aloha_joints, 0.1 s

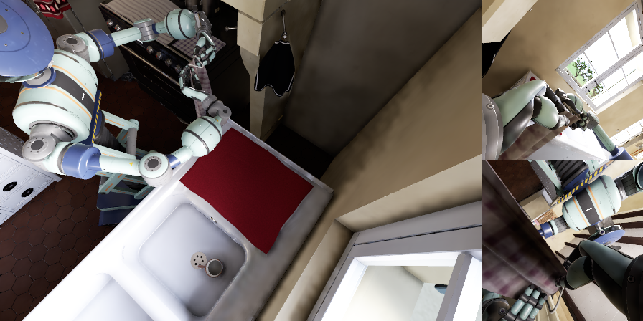R joints 87 19 -92 66 16 86 -20, 514 77 1173, -4 92 38, -100 -4 0, 0, tips 15 38 126, 21 52 126, 2 52 126, -12 47 122. L joints 68 45 -49 81 146 -67 22, 546 132 1178, -61 -79 -9, -79 61 0, 0, tips 15 -40 125, 21 -52 126, 1 -51 127, -13 -48 122. Torso joints 370. Camera 607 -625 1842, 8 41 -91, 99 -12 4
[1.189, 0.792, -0.853, 1.421, 2.544, -1.177, 0.376, 0.00, 0.015, -0.040, 0.125, 0.021, -0.052, 0.126, 0.001, -0.051, 0.127, -0.013, -0.048, 0.122, 1.522, 0.335, -1.603, 1.156, 0.282, 1.504, -0.343, 0.00, 0.015, 0.038, 0.126, 0.021, 0.052, 0.126, 0.002, 0.052, 0.126, -0.012, 0.047, 0.122, 0.370]

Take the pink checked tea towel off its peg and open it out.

[1.191, 0.785, -0.855, 1.424, 2.538, -1.169, 0.381, 0.00, 0.019, -0.073, 0.109, 0.019, -0.030, 0.116, 0.005, -0.039, 0.120, -0.012, -0.047, 0.122, 1.520, 0.365, -1.600, 1.199, 0.283, 1.466, -0.354, 0.00, 0.019, 0.075, 0.108, 0.018, 0.030, 0.116, 0.004, 0.042, 0.120, -0.012, 0.047, 0.122, 0.370]
